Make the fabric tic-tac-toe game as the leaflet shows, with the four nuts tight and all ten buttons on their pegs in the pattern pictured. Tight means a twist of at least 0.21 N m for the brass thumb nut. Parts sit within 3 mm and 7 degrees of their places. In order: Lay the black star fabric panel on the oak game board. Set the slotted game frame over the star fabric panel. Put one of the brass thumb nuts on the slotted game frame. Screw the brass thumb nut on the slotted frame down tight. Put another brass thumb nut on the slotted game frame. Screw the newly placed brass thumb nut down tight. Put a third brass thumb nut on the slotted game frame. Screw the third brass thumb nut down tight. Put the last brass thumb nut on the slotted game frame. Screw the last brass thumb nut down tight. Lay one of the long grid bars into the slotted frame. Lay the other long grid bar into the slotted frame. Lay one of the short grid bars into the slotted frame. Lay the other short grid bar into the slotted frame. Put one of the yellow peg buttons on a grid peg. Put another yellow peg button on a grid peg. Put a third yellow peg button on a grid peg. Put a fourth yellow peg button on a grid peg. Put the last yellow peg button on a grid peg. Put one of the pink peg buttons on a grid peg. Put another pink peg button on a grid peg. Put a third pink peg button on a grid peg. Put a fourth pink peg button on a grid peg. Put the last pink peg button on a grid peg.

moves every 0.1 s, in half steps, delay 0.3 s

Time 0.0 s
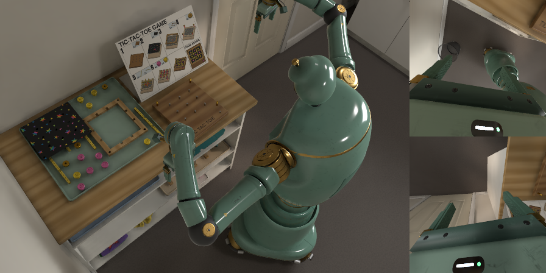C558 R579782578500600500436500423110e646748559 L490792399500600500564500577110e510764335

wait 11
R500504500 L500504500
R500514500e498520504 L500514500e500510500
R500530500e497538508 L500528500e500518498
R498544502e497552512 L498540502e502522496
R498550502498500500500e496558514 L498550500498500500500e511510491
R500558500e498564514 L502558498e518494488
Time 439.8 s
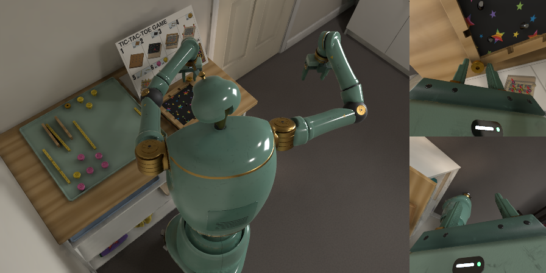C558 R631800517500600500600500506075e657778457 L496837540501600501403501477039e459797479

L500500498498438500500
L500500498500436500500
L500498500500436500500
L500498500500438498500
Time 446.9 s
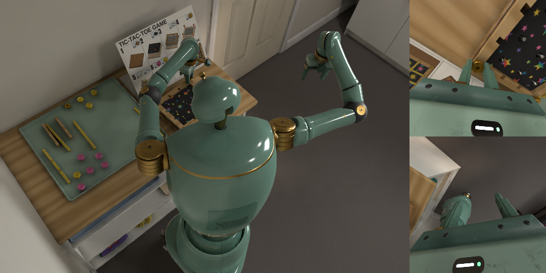C558 R631800517500600500600500506075e657778457 L496837540501600501457501410025e457795480

L498498500502504500500
L498498500502530500500
L500498500502558500500
L500498500500572500500
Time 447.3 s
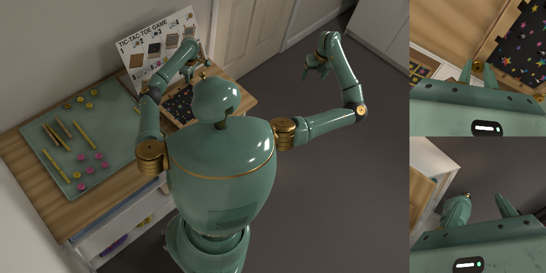C558 R631800517500600500600500506075e657778457 L496837540501600501454501411025e457795480

L500498500502576502500
L500498498502576502500
L500498498502576500500
L500498498500576500500
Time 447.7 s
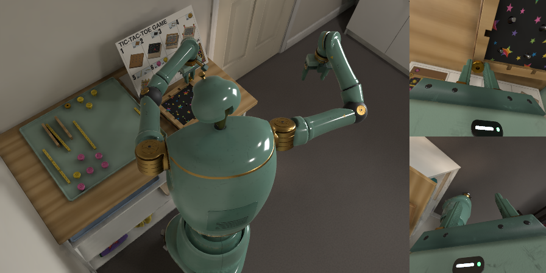C558 R631800517500600500600500506075e657778457 L496837540501600500422501438025e458796480

L500498498500576500500
L500498498500576502500
L500498498502576502500
L500498500502576500500
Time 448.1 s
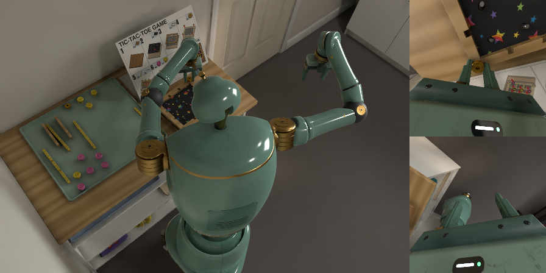C558 R631800517500600500600500506075e657778457 L496837540501600500401501489025e459797479

L500498500500576500500
L500498500500576502500
L500498498500576502500
L500498498502572500500
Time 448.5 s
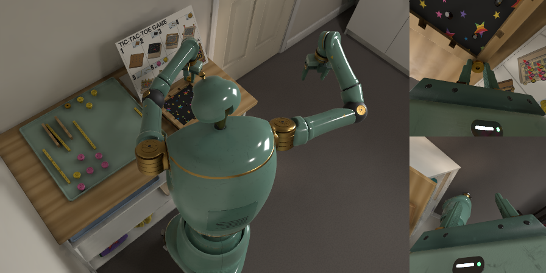C558 R631800517500600500600500506075e657778457 L496837540501600501410500543025e460799479

L500498498502546500500
hold
hold
L500498500500500500500
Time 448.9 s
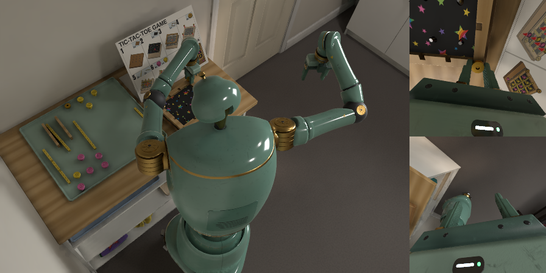C558 R631800517500600500600500506075e657778457 L496837540500600501443500582025e461800479

hold
hold
L500500500500500500514
hold
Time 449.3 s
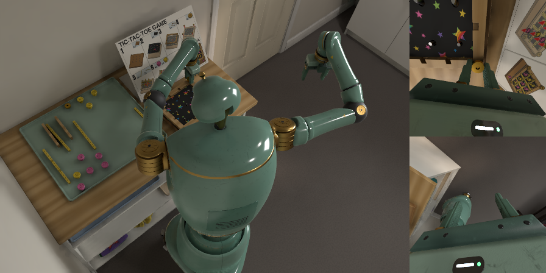C558 R631800517500600500600500506075e657778457 L496837540500600501446500584025e462800479

hold
hold
hold
hold
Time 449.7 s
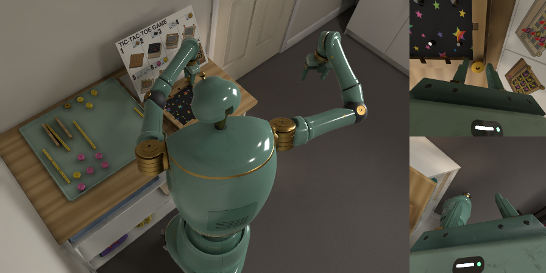C558 R631800517500600500600500506075e657778457 L496837540500600500446500584039e462800479

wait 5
L500498498
hold
L498496500
hold
L500498500
hold
hold
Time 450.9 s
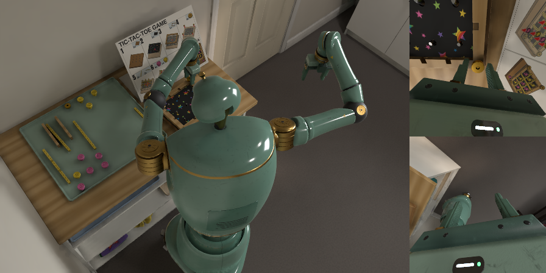C558 R631800517500600500600500506075e657778457 L496837540500600500446500584039e462800479

L500498498500496500500
L500498498500474500500
L498498498500450500500
L498498498500438500500
L500498500500436498500
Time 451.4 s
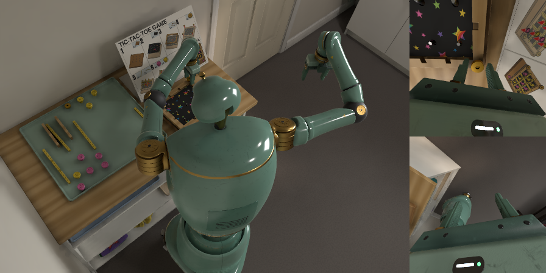C558 R631800517500600500600500506075e657778457 L496837540500600500445500584039e462800479

L502498500500438498500
L500500498500438500500
L500500498500438500500
L500498498500436500500
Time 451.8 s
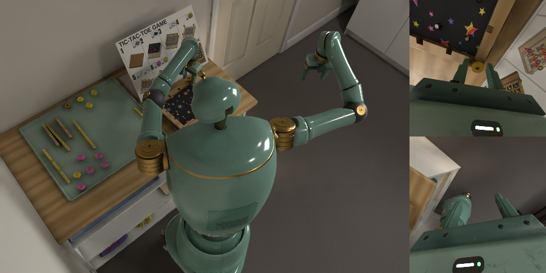C558 R631800517500600500600500506075e657778457 L496837540501600501416500555039e461799479

L500498500500436498500
L498498500500438498500
L498498498500438500500
L500498498500436500500
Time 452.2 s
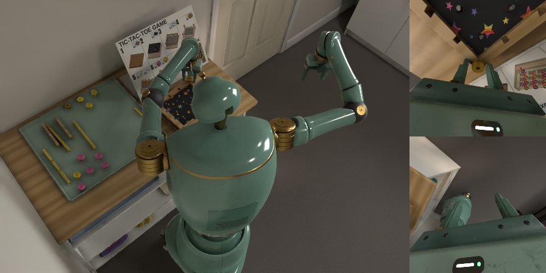C558 R631800517500600500600500506075e657778457 L497837540500600501401500512039e460798479

L500500498500436500500
L500500500498438498500
L500498500500438498500
L500498500500436500500
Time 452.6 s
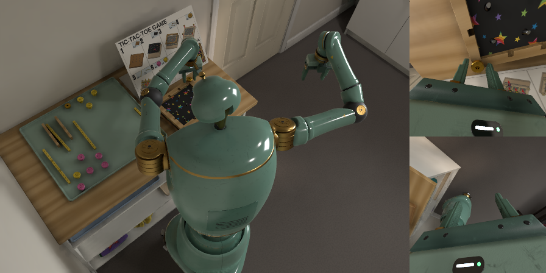C558 R631800517500600500600500506075e657778457 L496837540501600501406501466039e458797479

L500498498500436500500
L500498498500438498500
L498498498500438498500
L498500498498436500500
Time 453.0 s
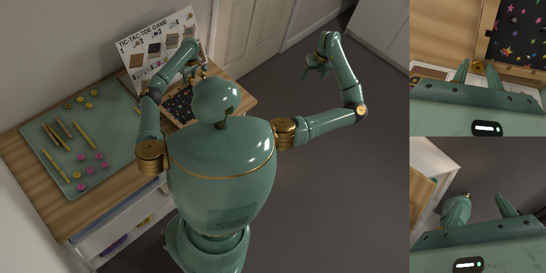C558 R631800517500600500600500506075e657778457 L496837540501600501431502427039e458795480

L500500498498436500500
L502498500500438498500
L500498500500438498500
L500498500500436500500
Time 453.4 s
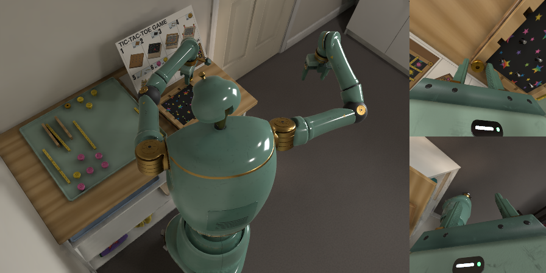C558 R631800517500600500600500506075e657778457 L496837540501600501471501404039e456794480

L500498498500436500500
L500498498500438500500
L498498500500442498500
L498498500500462498500
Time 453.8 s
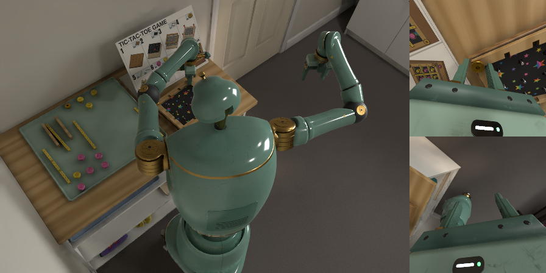C558 R631800517500600500600500506075e657778457 L496837540501600502517502402039e456792480

hold
L500500498
hold
hold
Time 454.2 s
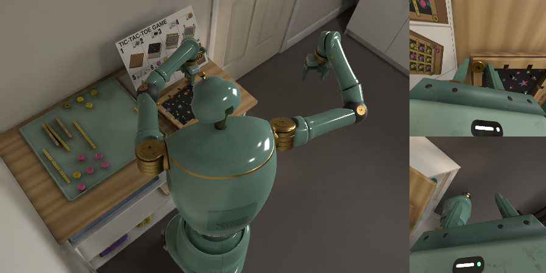C558 R631800517500600500600500506075e657778457 L496837540501600502554501416039e455791480

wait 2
L500498498500500500496
hold
L500498498500500500496
hold
L500500500500500500496
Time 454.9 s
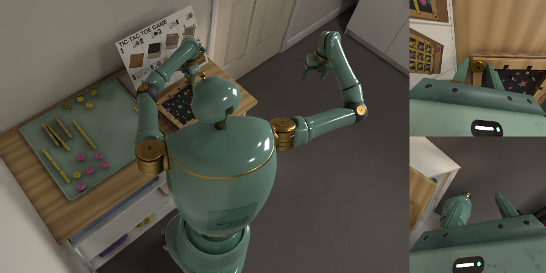C558 R631800517500600500600500506075e657778457 L496837540501600502554501416035e455791480

hold
L500498498500500500496
L500498498
hold
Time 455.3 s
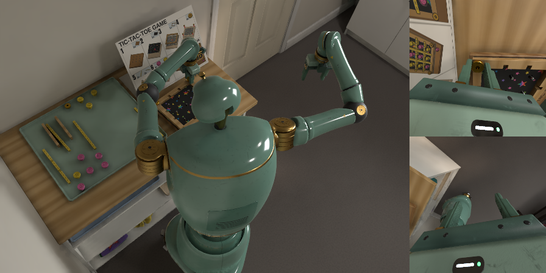C558 R631800517500600500600500506075e657778457 L496837540501600502554501416027e455791480

hold
L500498498500500500496
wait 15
L500498500500518500500
L500498500500550502500
L500498498500572502500
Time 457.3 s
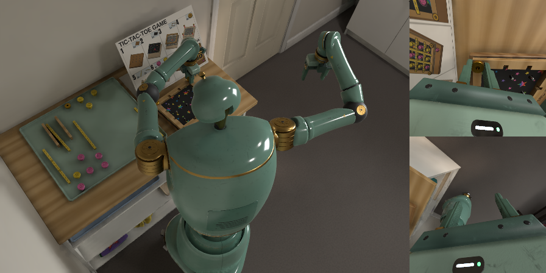C558 R631800517500600500600500506075e657778457 L496837540501600502554501416025e455791480

L500498498500580500500
L500498498502582500500
L500498498502582500500
L500498498502582502500
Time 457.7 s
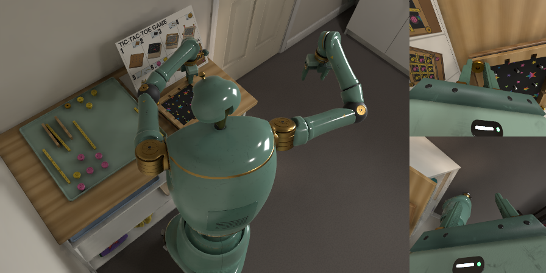C558 R631800517500600500600500506075e657778457 L496837540501600501526501404025e456792480

L500498500502582502500
L500498500500582500500
L500498500500580500500
L498498500502580500500
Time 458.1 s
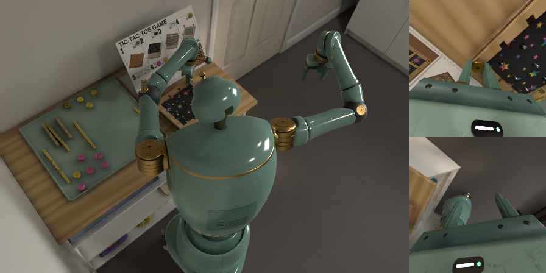C558 R631800517500600500600500506075e657778457 L496837540501600501467501406025e457794480

L498498500502582502500
L498498498502582502500
L498498498502582500500
L500498498500584500500
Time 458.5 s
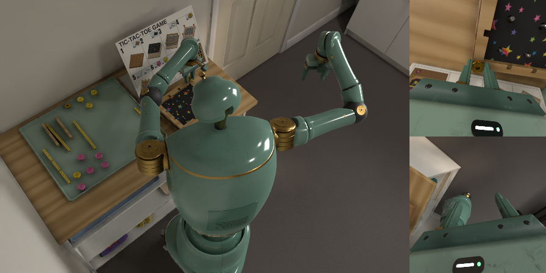C558 R632800517500600500600500506075e657778457 L496837540501600501420501440025e458796480

L500498498500572502496
L500498500500550502500
L500498500500534500500
L500498498500528500500
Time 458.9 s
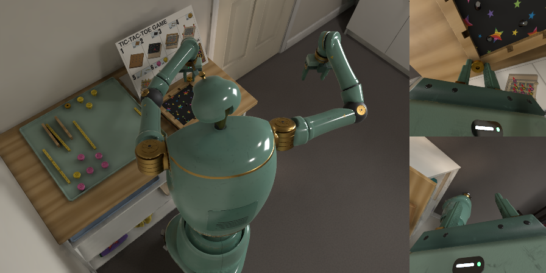C558 R632800517500600500600500506075e657778457 L496837540501600501400501495028e459798479

L498500498502528500500
L498500498502528500500
L500500500500526500500
L500500500500526500496
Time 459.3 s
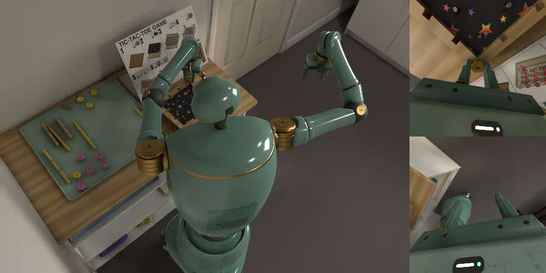C558 R631800517500600500600500506075e657778457 L496837540500600500403500525027e460798479

L500498500500526500500
L500498498500540500500
L498498498500562500500
L498498498500578502506
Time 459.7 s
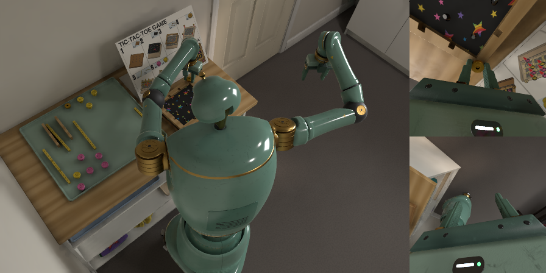C558 R632800517500600500600500506075e657778457 L496837540500600501410500544026e460799479

L500500500500564502506
L500500500500532500500
hold
hold
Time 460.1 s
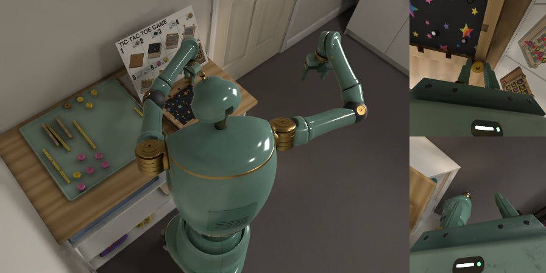C558 R631800517500600500600500506075e657778457 L496837540500600500434500575027e461800479

L500500498500500500500
hold
L500500498500500500506
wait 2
L500498498500500500514
L500498498500500500513
hold
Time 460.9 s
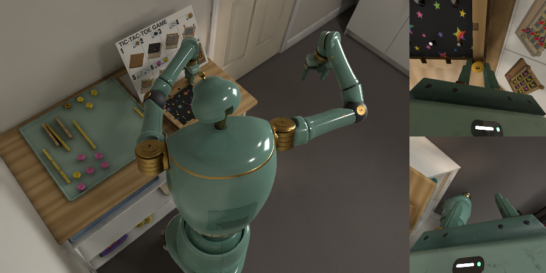C558 R631800517500600500600500506075e657778457 L496837540500600500446500584026e462800479

hold
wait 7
L500500500500486500500
L500500500500462500500
L500498500500444500500
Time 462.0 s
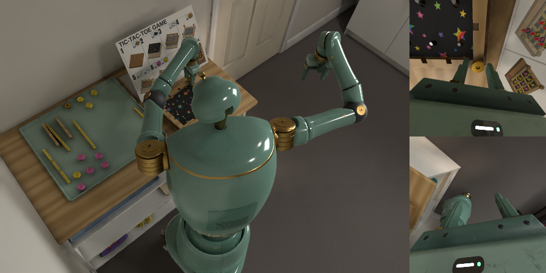C558 R631800517500600500600500506075e657778457 L496837540500600500446500584039e462800479

L498498498500436500500
L498498498500436498500
L500498498500438498500
L500498500500438500500
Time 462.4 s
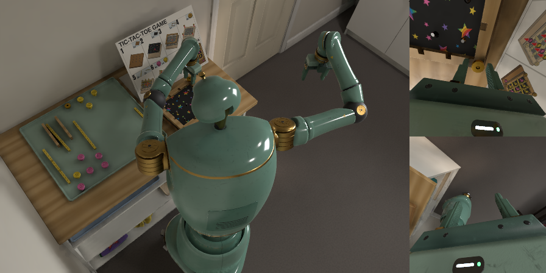C558 R631800517500600500600500506075e657778457 L497837540500600500428500569039e461800479

L500498500500436500500
L500500498500436500500
L498500498500438498500
L498498500500438498500
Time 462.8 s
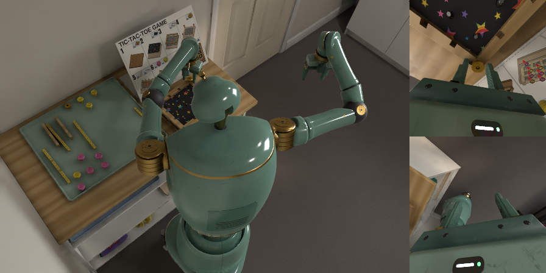C558 R631800517500600500600500506075e657778457 L496837540501600501404501529039e460799479

L500498500500436500500
L500498500500436500500
L500500498500438498500
L500498498500438498500
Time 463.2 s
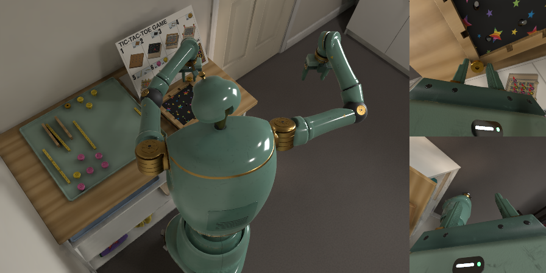C558 R631800517500600500600500506075e657778457 L496837540501600501401501483039e459798479

L500498498498436500500
L500498500498436500500
L500498500500438500500
L498500500500438500500
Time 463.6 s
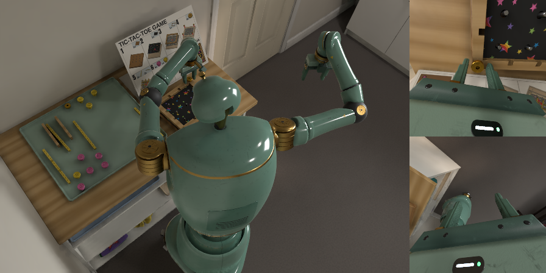C558 R631800517500600500600500506075e657778457 L496837540501600502419502441039e457796479

L498500498500436498500
L500498498500436498500
L500498498500438500500
L500498498500438500500
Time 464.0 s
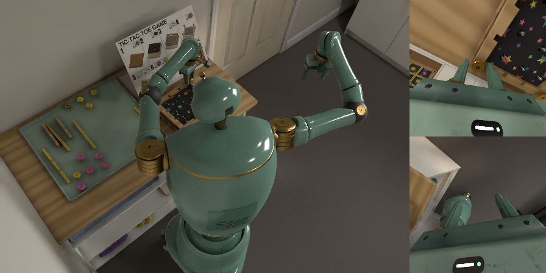C558 R631800517500600500600500506075e657778457 L496837540501600501455502411039e457795480

L500498500500436498500
L500498500500436498500
L500500498498438500500
L500498498498438500500
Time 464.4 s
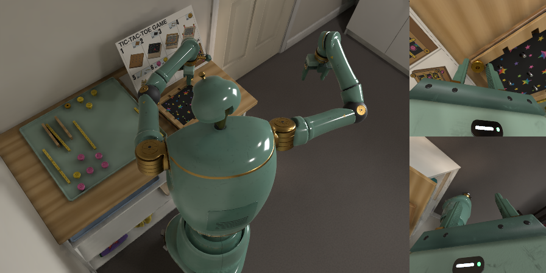C558 R632800517500600500600500506075e657778457 L496837540500600502500502400039e456793480

L500498498500450498500
hold
L498500498500494500500
hold
